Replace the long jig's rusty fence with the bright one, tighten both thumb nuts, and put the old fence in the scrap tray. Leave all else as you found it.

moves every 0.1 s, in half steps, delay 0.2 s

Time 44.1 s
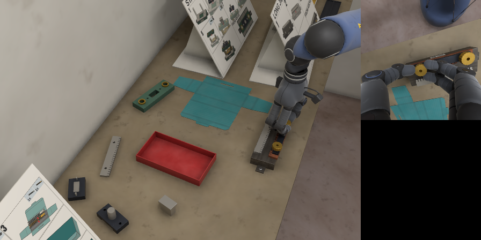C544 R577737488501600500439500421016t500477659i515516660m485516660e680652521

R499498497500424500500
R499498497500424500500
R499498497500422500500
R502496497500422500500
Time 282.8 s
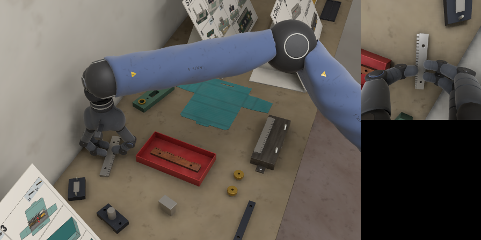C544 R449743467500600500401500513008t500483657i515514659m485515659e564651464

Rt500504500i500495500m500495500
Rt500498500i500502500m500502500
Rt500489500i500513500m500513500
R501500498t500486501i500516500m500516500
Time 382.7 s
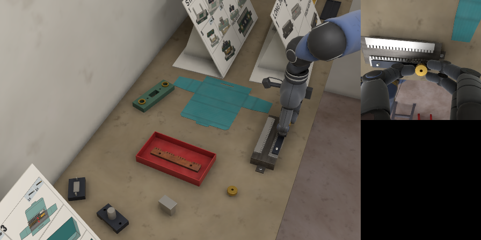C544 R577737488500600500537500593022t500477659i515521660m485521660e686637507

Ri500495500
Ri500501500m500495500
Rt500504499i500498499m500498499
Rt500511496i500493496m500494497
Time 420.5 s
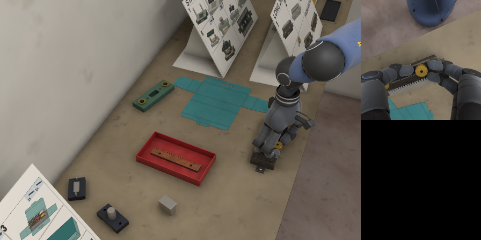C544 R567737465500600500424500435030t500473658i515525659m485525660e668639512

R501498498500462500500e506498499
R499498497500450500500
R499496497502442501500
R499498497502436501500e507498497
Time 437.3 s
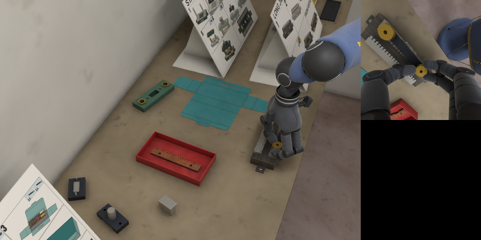C544 R567737466500600500534500406014t500478659i515515660m485516660e667640512

R500496496500566500500e512482481
R501496498500562500500e514484483
R501498498500560500500
R501498498500556500500
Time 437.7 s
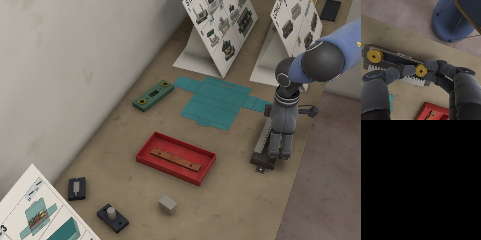C544 R567737465500600500480500402015t500478659i515515660m485516660e668638510

R501498498500550500500e502504504
R499498497500544500500
R499498497500538500500
R501498498500532500500
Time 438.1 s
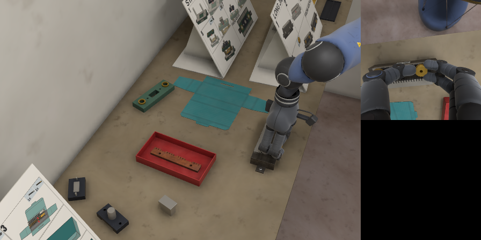C544 R567737465500600500441500419015t500478659i515515660m485516660e668638510

R501498498500518500500
hold
hold
Rt500508496i500494497m500492496
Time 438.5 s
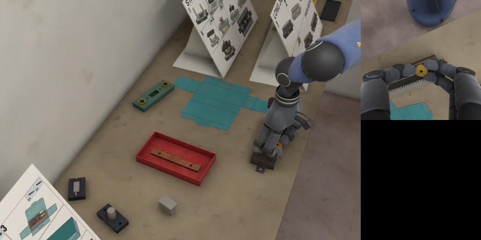C544 R567737465500600500424500435015t500478659i515515660m485516660e668639511

Rt500503499i500498499m500497499
Rt500499500i500501500m500501500
Rt500498500i500502500m500502500
Rt500497500i500503500m500503500
Rt500496500i500504500m500504500
Rt500495500i500508500m500507500
Rt500498500i500508500
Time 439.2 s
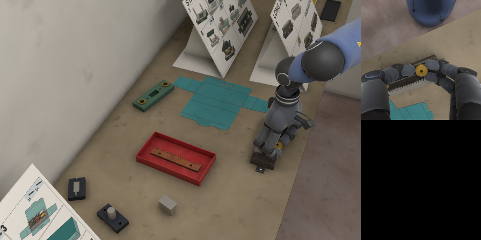C544 R567737465500600500424500435020t500476659i515518660m485519660e668639511

Ri500505500m500503500
Rt500501500i500501500
R499498497502498501500t500501500
R499498497502482501500
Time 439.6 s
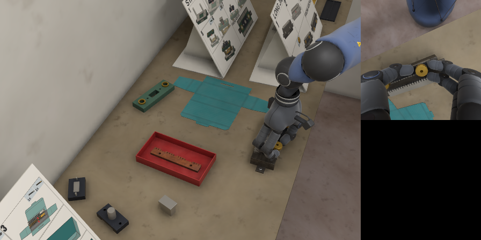C544 R567737465500600500424500435030t500473659i515526660m485525660e668639511

R500498496500466500500e505498496
R501498498500454500500
R501496498500444500500
R501496498500436500500e504496498
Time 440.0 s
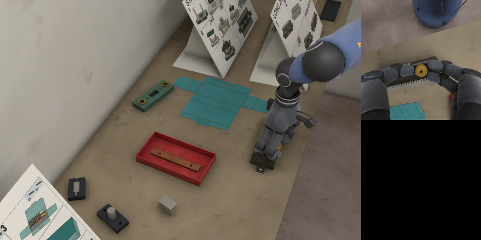C544 R567737465500600500437500422029t500474659i515525660m485525660e668638511

R499498497500430500500
R499498497500424500500e503496495
R498498499500420500500
R499496497502414501500e506496494
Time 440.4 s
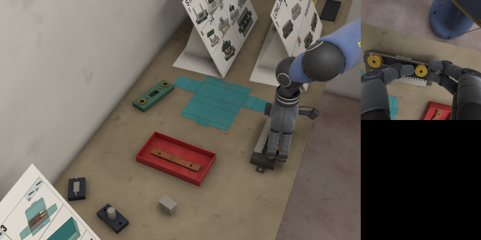C544 R567737465500600500484500401029t500474659i515525660m485525660e669637510

R499498497502410501500
R500498496500408500500e506496494
R499498497500408500500
R499496497502408501500e506494494
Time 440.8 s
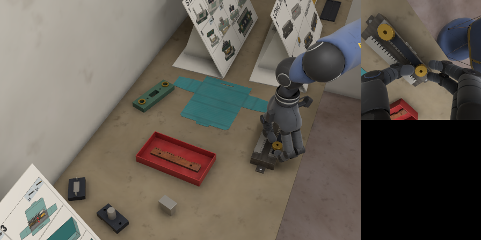C544 R567737466500600500549500413029t500474659i515525660m485525660e669636508

R499498497502408501500
R500498496500410500500e508496495
R501498498500410500500
R501496498500410500500e509496494
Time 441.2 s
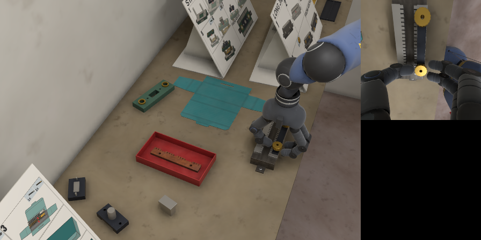C544 R567737466500600500594500466029t500474659i515525660m485525660e670634506

R501498498500408500500
R499498497500406500500e506496494
R499498497500408500500
R499498497502410501500e500510512
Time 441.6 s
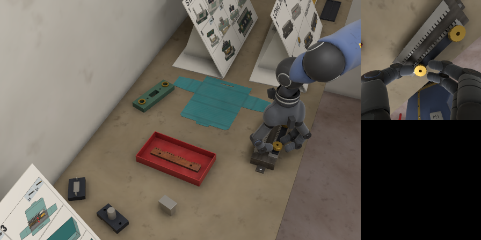C544 R567737466500600500594500535029t500474659i515525660m485525660e671633505

R499498497502414501500e496522526
R499498497500420500500
R499498497500424500500
R499496497500430500500e505496496
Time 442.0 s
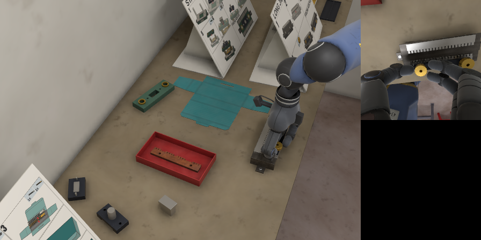C544 R567737466500600500550500586029t500474659i515525660m485525660e671634506

R501496498500438500500
R501498498500446500500
R501500498500452500500
R499498497500466500500e503498495
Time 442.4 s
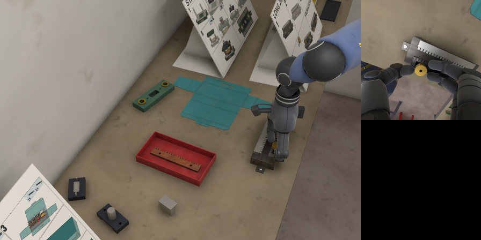C544 R567737466500600499501501600029t500474659i515525660m485525660e671634506

R499498497500484500500
hold
hold
Rt500503500i500496500m500496500
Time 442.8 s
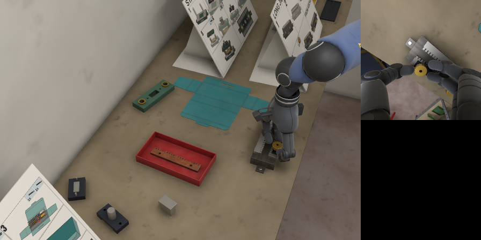C544 R567737466500600499480501598029t500474659i515525660m485525660e671633505

Rt500505500i500495500m500495500
Ri500495500m500495500
Rt500499500i500495500m500494500
Ri500495500m500495500
Ri500495500m500495500
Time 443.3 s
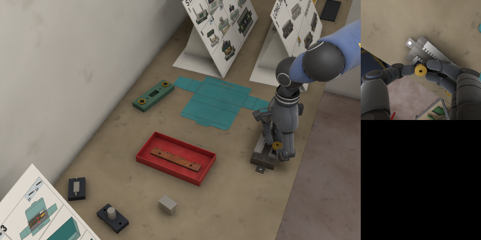C544 R567737466500600499480501598022t500476659i515521660m485521660e671633505

Ri500495500m500494500
Rt500503499i500499499m500499499
Rt500507497i500496497m500496497
Rt500511495i500494496m500494496
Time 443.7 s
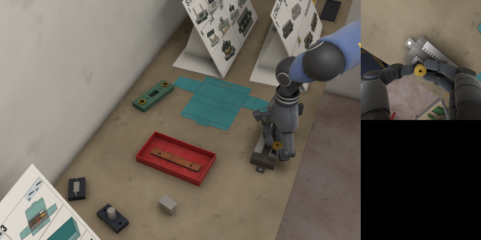C544 R567737466500600499480501598018t500475659i515516661m485516661e671633505

Rt500512494i500492495m500492495
Rt500512495i500491496m500491496
Rm500490496
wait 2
R501496498500514500500
R501496498500528500500
R501496498500536500500
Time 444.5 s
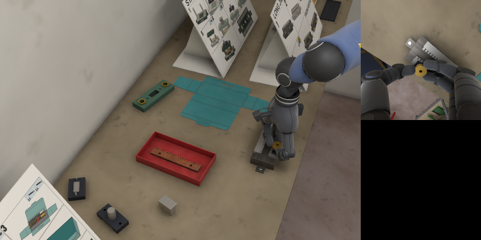C544 R567737466500600499480501598015t500477658i515515660m485515660e671633505

R501496498500544500500
R501498498500550500500e500504504
R499498497500552500500
R501498498500558500500
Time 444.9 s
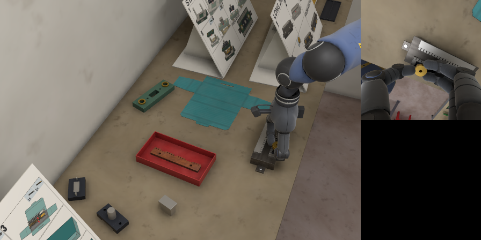C544 R567737466500600499507501600015t500477659i515515660m485515660e671634506

R501498498500562500500e500506507
R501496498500566500500
R500496500500568500500
R500498500500572500500e500508504
